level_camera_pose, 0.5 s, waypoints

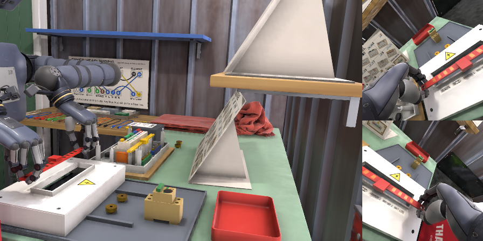R -318 264 636, 5 100 -1, 98 -5 -21, 11, tips 15 33 124, 24 59 125, 6 59 125, -10 42 57, -22 42 51. L -269 266 862, 4 100 -1, -98 4 21, 12, tips 15 -32 124, 24 -59 125, 6 -59 125, -10 -42 57, -22 -41 51. Base. Camera 1192, 1 19 98, 100 -5 0
R420566409505600499598495479011t500500500i500500500m500500500r500500500l500500500 L433566466504600499402504521012t500500500i500500500m500500500r500500500l500500500 B500500500

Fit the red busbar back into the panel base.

R420560409505600499598495479000t501517494i498491497m500492497r500501499l501499501 L433560466504600499402504521000t501483495i499509498m500508497r500498499
